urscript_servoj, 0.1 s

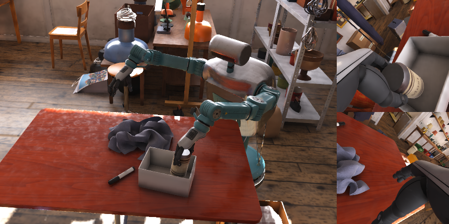R joints 127 44 -74 80 70 -81 35, 740 -280 918, 9 0 -100, 100 0 9, 96, tips 15 -12 123, 21 106 124, 4 106 125. L joints 130 21 -86 33 84 -70 17, 829 271 881, 0 -8 -100, -100 -5 1, 59, tips 15 -13 124, 20 -91 128, 4 -82 126. Torso joints 33. Camera 1559 921 1684, -59 -61 -52, -74 67 5
servoj([2.2232, 0.7632, -1.2851, 1.3988, 1.2133, -1.4159, 0.6077]) # right
rq_move(0) # right
set_thumb([0.015, -0.012, 0.123]) # right
set_index([0.021, 0.106, 0.124]) # right
set_middle([0.004, 0.106, 0.125]) # right
servoj([2.2674, 0.3698, -1.5070, 0.5743, 1.4626, -1.2138, 0.2959]) # left
rq_move(99) # left
set_thumb([0.015, -0.013, 0.124]) # left
set_index([0.020, -0.091, 0.128]) # left
set_middle([0.004, -0.082, 0.126]) # left
set_torso([0.033])

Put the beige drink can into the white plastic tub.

servoj([2.2232, 0.7643, -1.2852, 1.4011, 1.2132, -1.4167, 0.6087]) # right
servoj([2.2149, 0.3548, -1.4891, 0.5303, 1.4669, -1.1970, 0.2688]) # left
rq_move(138) # left
set_thumb([0.016, -0.029, 0.122]) # left
set_index([0.021, -0.092, 0.128]) # left
set_middle([0.004, -0.074, 0.124]) # left
